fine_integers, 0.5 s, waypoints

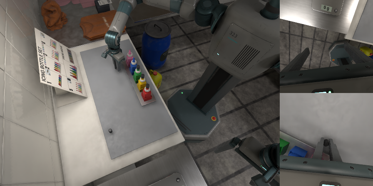R 465 -532 29, 0 0 -100, 2 -100 0, 19. L 551 261 297, 0 0 -100, 0 -100 0, 128. Base. Camera 826 55 876, -35 -35 -87, -73 69 2
46514,-53200,2900,31411,267,59,1867,55059,26137,29688,-31407,-11,36,12800,0,0,0

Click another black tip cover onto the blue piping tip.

43620,-49108,17238,31398,269,71,1256,55045,26142,29693,-31417,-10,18,12800,4,-6,-4
